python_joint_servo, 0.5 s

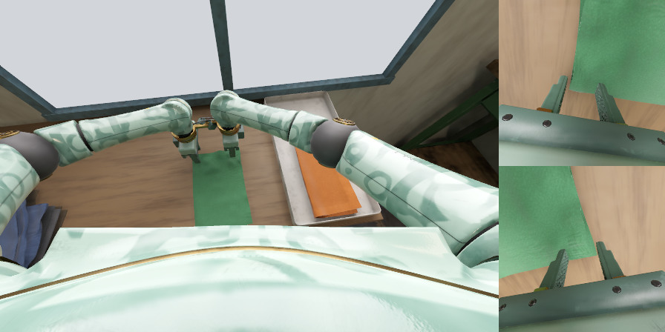R joints 61 -9 -82 49 84 -92 -10, 468 64 820, 0 1 -100, 99 12 0, 44. L joints 59 37 -84 90 87 -88 -2, 445 190 817, 0 -2 -100, -99 -12 0, 44. Torso joints 390. Base. Head 0 64. Camera 111 0 1405, 44 0 -90, 0 -100 0
right.servo_j([1.063, -0.152, -1.429, 0.857, 1.466, -1.611, -0.180])
right.gripper.move(0.044)
left.servo_j([1.024, 0.640, -1.461, 1.566, 1.521, -1.537, -0.037])
left.gripper.move(0.044)
torso.move(0.390)
base.move(0.000, 0.000, 0.000)
head.move(-0.001, 1.118)

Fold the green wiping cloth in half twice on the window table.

right.servo_j([1.048, -0.204, -1.420, 0.718, 1.458, -1.557, -0.332])
left.servo_j([0.998, 0.614, -1.457, 1.490, 1.513, -1.504, -0.044])
